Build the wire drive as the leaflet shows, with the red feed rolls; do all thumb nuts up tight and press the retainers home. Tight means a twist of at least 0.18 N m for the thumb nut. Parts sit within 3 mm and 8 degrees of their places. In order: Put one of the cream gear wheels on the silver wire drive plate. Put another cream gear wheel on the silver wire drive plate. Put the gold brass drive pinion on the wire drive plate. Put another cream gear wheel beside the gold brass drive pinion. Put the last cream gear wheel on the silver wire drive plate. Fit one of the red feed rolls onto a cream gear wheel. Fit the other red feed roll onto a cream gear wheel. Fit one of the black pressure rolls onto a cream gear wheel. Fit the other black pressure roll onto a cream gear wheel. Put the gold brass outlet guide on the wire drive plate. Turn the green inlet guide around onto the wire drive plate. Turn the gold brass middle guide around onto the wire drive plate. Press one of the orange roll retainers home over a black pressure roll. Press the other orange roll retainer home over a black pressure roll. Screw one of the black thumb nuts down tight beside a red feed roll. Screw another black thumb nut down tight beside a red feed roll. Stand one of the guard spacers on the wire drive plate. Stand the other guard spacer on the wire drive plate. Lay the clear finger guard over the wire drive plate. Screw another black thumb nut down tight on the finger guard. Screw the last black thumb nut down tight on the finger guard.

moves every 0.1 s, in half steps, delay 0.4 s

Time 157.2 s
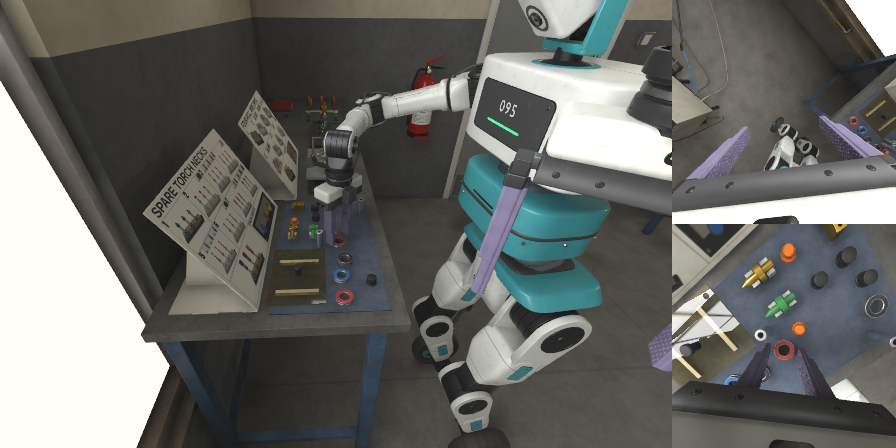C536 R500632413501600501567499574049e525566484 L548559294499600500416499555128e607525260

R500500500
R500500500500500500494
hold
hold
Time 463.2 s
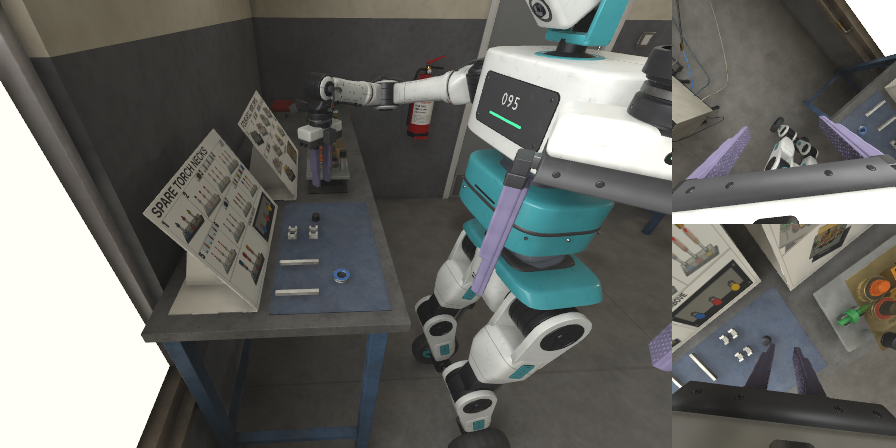C536 R488611452501600501563498578034e539560506 L548559294499600500416499555128e608524259

R489526478500476500500
R492540481500480500500
R494554489500488500500
R496560495
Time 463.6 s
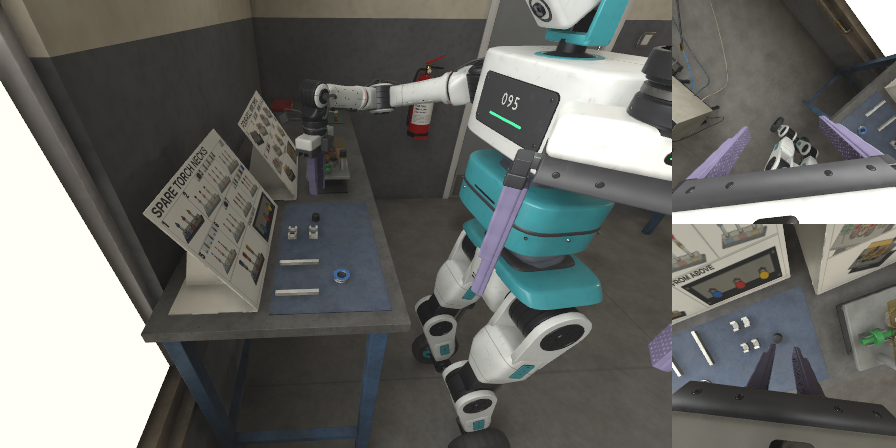C536 R485613445501600501541499591031e534561501 L548559294499600500416499555128e608524259

R499552498
R501542502
R501532502
R501528502
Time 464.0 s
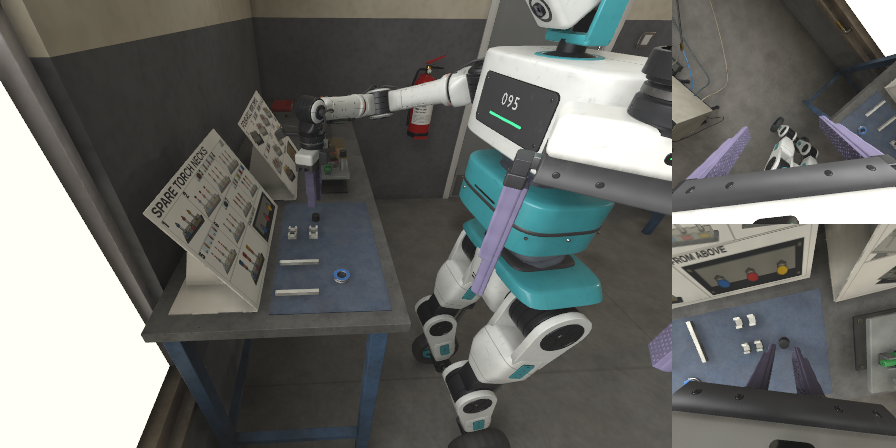C536 R483623442501600501529498596031e533564497 L548559294499600500416499555128e608524259

R500522500
R502518499
R502510499
hold
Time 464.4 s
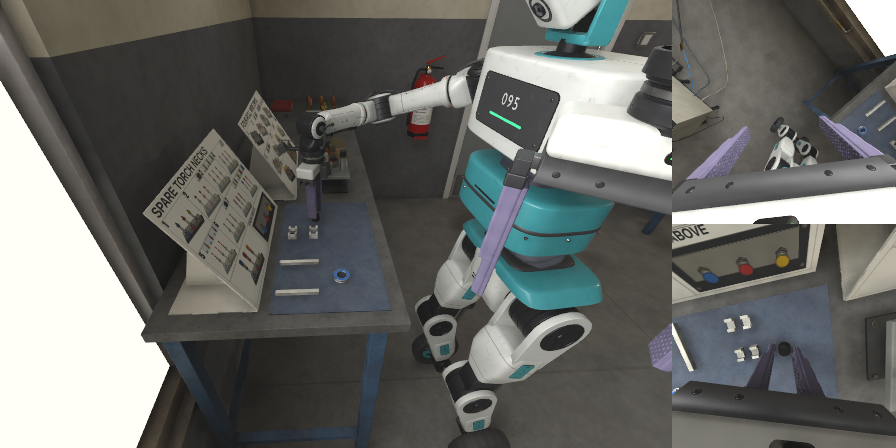C536 R483632442501600501530498596031e534568497 L548559294499600500416499555128e608524259

R500500500
R500500500500500500492
hold
hold
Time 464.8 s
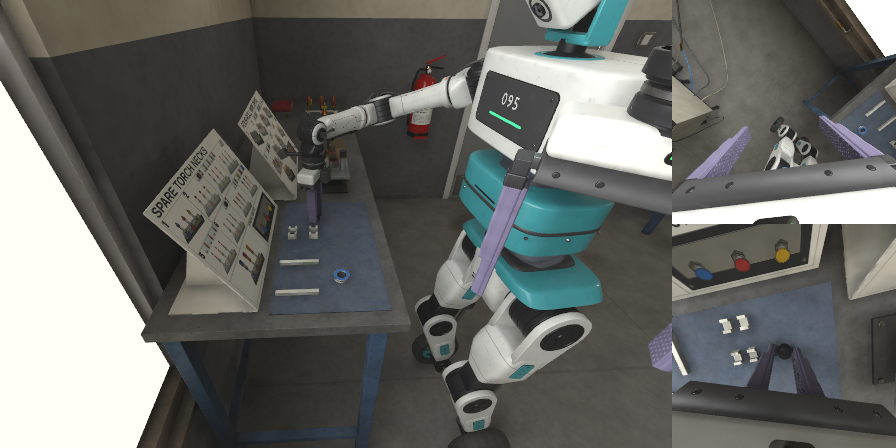C536 R483635442501600501530499596031e535569497 L548559294499600500416499555128e608524259

hold
R500500500500500500492
hold
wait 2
R500500500500500500492
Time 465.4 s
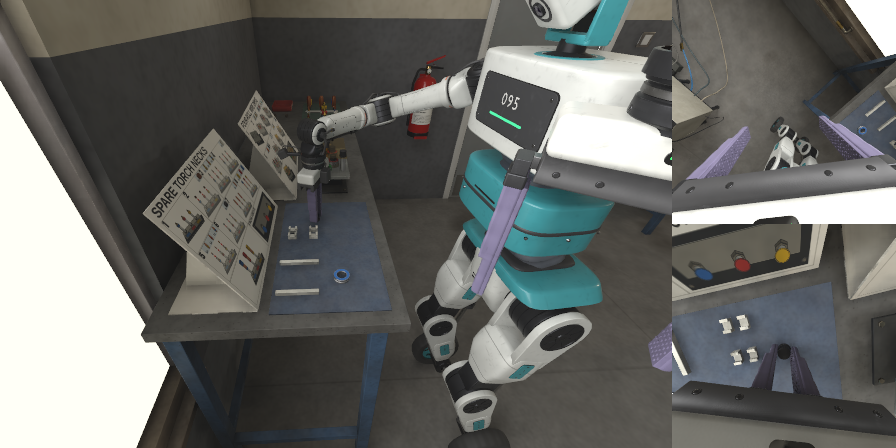C536 R483635442501600501530499596022e535569497 L548559294499600500416499555128e608524259

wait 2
R500494500
R500486500
R500476500500496500500
R500468500500490500500
R499460498500482500500
R499450498500476500500
R499440498500472500500
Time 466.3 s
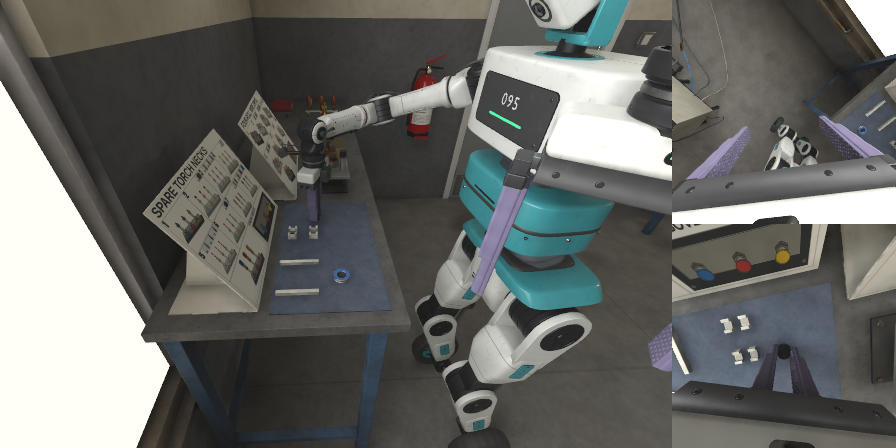C536 R483633442501600501530499596022e535568497 L548559294499600500416499555128e608524259

R498432501500468500500
R499432506500464500500
R499438514500464500500
R497450534500464497500
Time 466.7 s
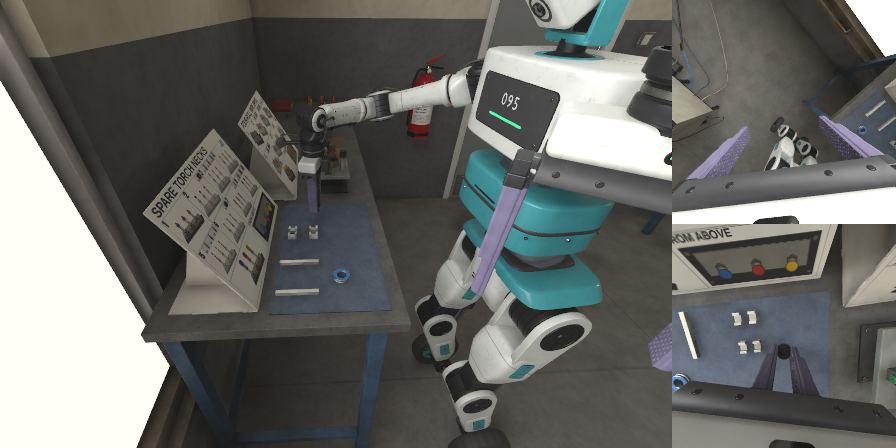C536 R483625441500600501517499598022e533565497 L548559294499600500416499555128e608524259

R496462552500464497500
R494470565500464500500
R493474573500464500500
R493476573500464500500
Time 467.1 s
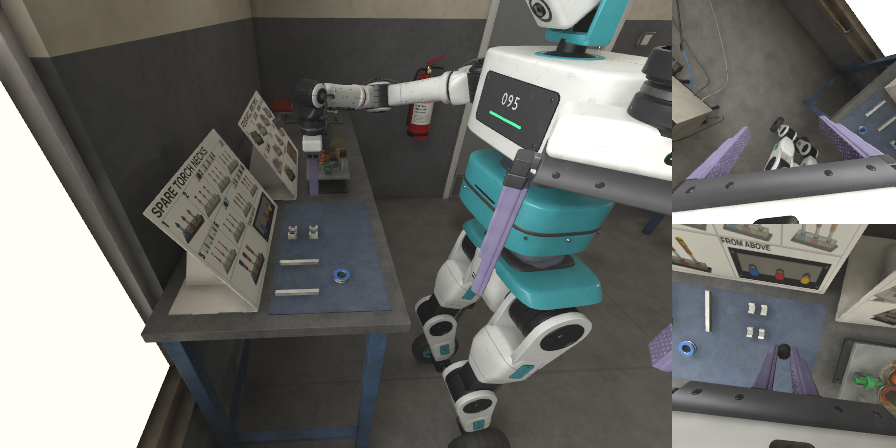C536 R483610443499600501492499600022e532559498 L548559294499600500416499555128e608524259

R494478572500464500500
R496478571501464502500
R496476571501464502500
R494480572502462499500
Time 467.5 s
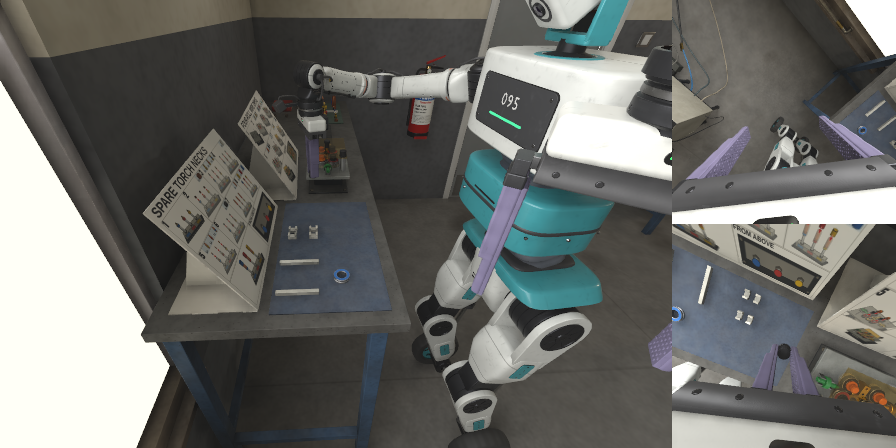C536 R482603456500600501465499594022e536554505 L548559294499600500416499555128e608524259

R494486572502462499500
R497494569500464500500
R497500569500464500500
R497500569500464500500
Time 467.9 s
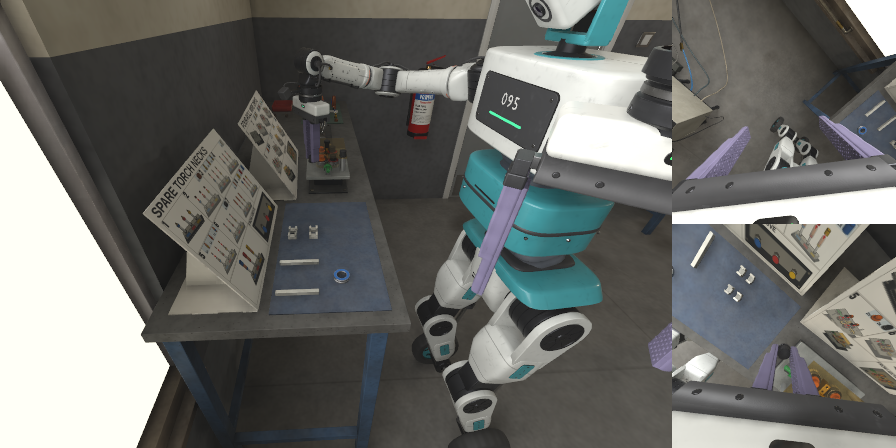C536 R481598472499600501441498580022e542550512 L548559294499600500416499555128e608524259

R497498569501464502500
R497498569501462502500
R497498569502462499500
R496500568502464499500
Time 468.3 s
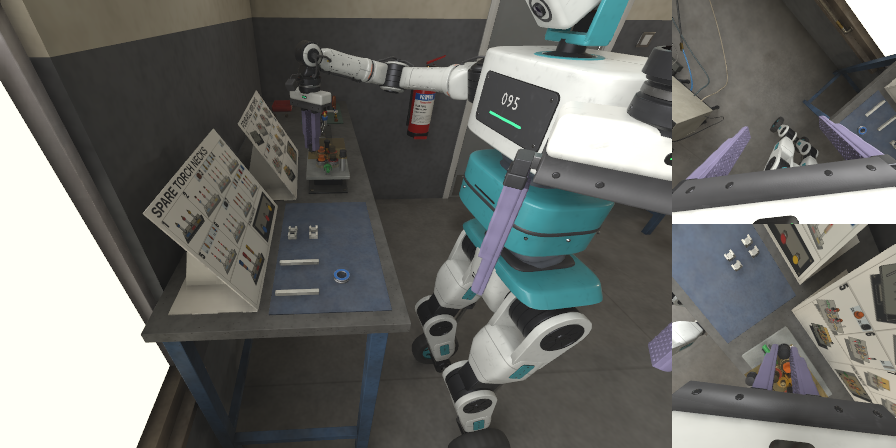C536 R480596487499600501421499561022e546548516 L548559294499600500416499555128e608524259

R493500568501464502500
R493500568501464502500
R495498566500464500500
R497500562500466500500
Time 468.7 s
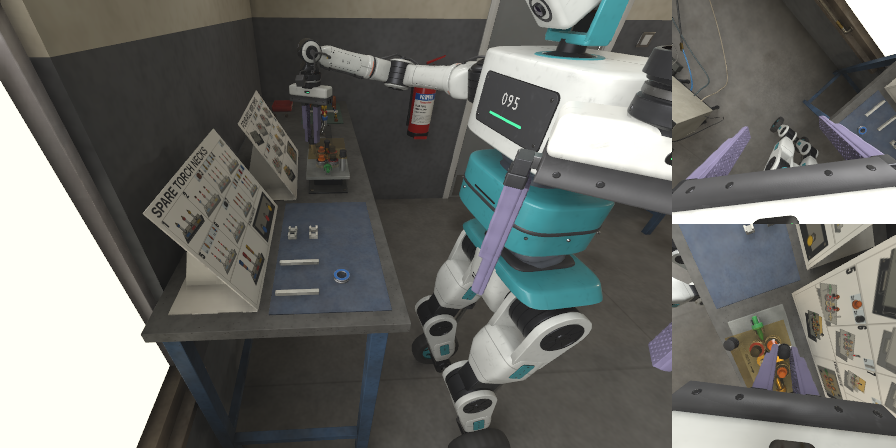C536 R479596503499600500407499536022e550547519 L548559294499600500416499555128e608524259

R500502557503470500500
R500500547503474500500
R499500537501480502500
R499510524500486500500
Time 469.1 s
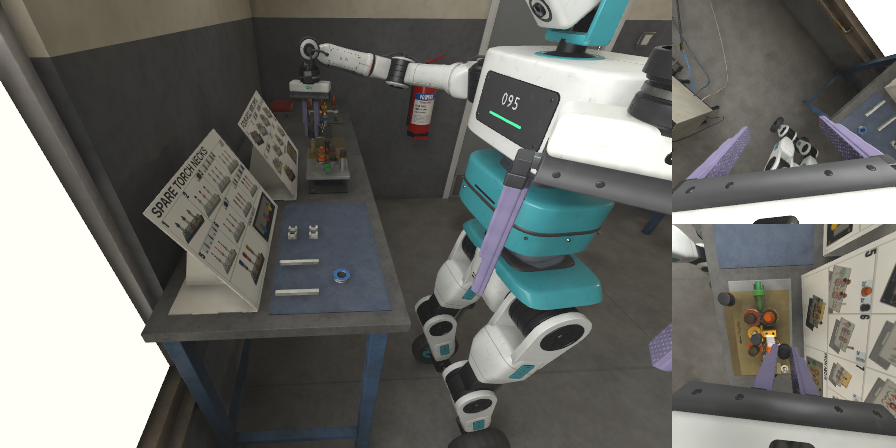C536 R478596517499600500401499510022e551545520 L548559294499600500416499555128e608524259

R500518516502492499500
R499520508502496499500
R500516503
R500508500
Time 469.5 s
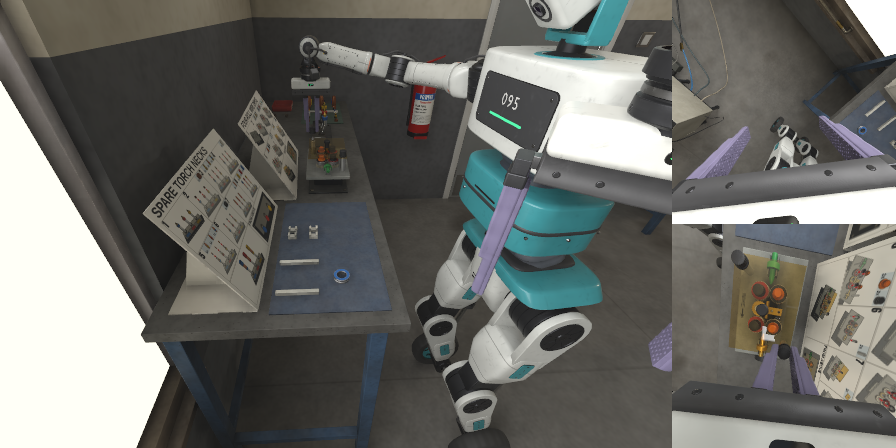C536 R478596528499600500400499491022e551544519 L548559294499600500416499555128e608524259

hold
R500500500498500501500
hold
hold
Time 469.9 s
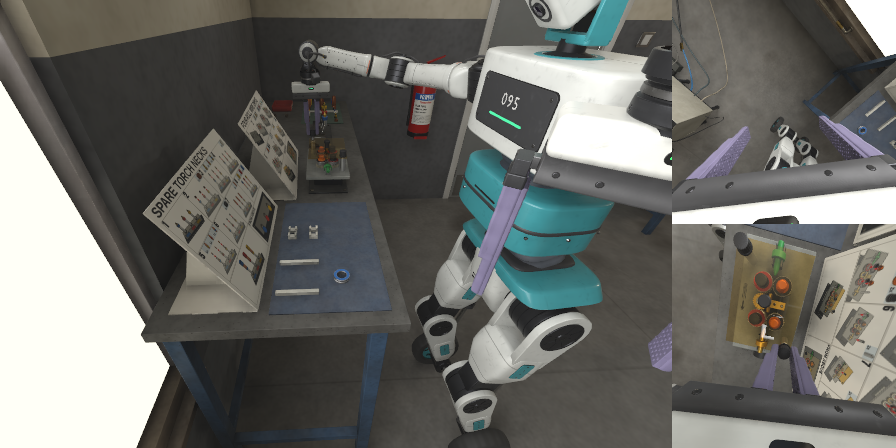C536 R478600530499600500401499486022e550545519 L548559294499600500416499555128e608524259

R500502500
R498502501
R498502501
R500502500
